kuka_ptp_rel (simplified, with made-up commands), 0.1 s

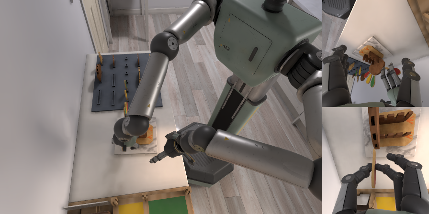R joints 91 -17 -135 37 -75 27 -7, 635 -45 146, 0 -27 -96, -88 46 -13, 1, tips 0 -13 145, 23 35 147, 0 5 143, -23 34 147. L joints 94 43 -110 112 -47 -1 -9, 503 86 184, 10 -41 -90, 97 24 0, 126, tips 0 76 145, 23 -74 147, 0 -74 147, -23 -74 147. Torso joints 834. Base. Camera 725 344 954, -34 -48 -81, -84 53 4

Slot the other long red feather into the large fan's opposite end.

R: PTP_REL {A1 0.13, A2 0.32, A3 0.38, A4 0.64, A5 0.01, A6 -0.43, A7 0.25}
R: GRIP(0.2)
